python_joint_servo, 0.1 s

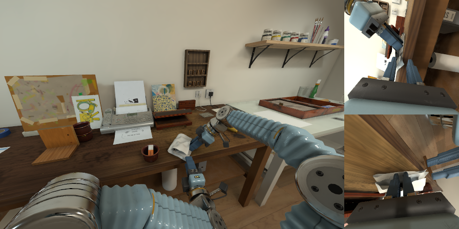R joints 4 -1 -5 98 17 69 -78, 471 -251 19, 29 54 -79, -88 48 0, 13. L joints -56 39 21 119 61 -86 43, 398 -204 1, 98 -19 0, 0 0 -100, 29. Torso joints 250. Camera 60 -28 390, 88 -26 -40, -29 -96 0
right.servo_j([0.065, -0.021, -0.085, 1.702, 0.304, 1.206, -1.354])
right.gripper.move(0.013)
left.servo_j([-0.970, 0.673, 0.365, 2.076, 1.067, -1.501, 0.748])
left.gripper.move(0.029)
torso.move(0.250)

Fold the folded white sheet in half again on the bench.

right.servo_j([0.065, -0.019, -0.085, 1.704, 0.302, 1.204, -1.353])
left.servo_j([-0.955, 0.679, 0.355, 2.058, 1.048, -1.481, 0.742])
